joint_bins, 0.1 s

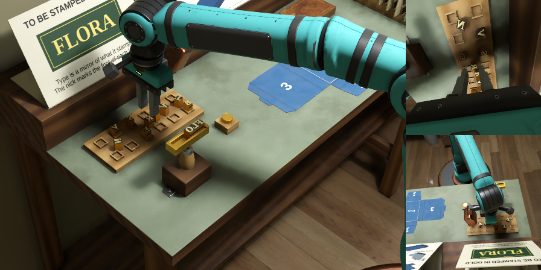R joints 3 9 92 0 79 107, 749 -30 73, 0 1 -100, 94 -34 0, 25. Base. Camera 218 947 1059, 27 -67 -69, -91 -41 3

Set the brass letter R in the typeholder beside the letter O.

128 128 128 128 128 128 57 128 128 128
